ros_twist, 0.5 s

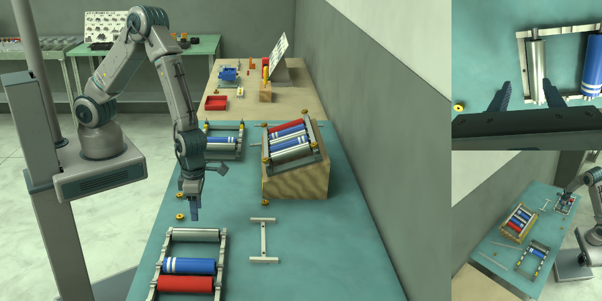R 209 -426 942, -1 -1 -100, -57 -82 2, 54. Base. Camera -189 -1313 1637, 44 77 -46, 86 -51 -3

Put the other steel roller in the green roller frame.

twist: {linear: {x: -0.027, y: -0.033, z: -0.043}, angular: {x: 0.02, y: -0.01, z: 0.00}}
gripper: {position: 0.054}
cmd_vel: {linear: {x: 0.000, y: 0.000}, angular: {z: 0.000}}
